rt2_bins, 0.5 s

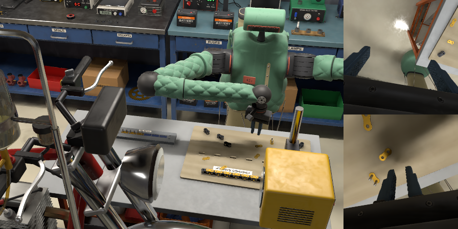R 566 -17 70, -1 -1 -100, -32 -95 1, 20. L 647 427 279, 0 0 -100, 0 -100 0, 110. Base. Camera 2142 -201 1342, -79 -11 -60, -12 99 -1

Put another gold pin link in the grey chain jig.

0 126 185 114 128 127 163 209 128 128 128 128 128 128 0 128 128 128
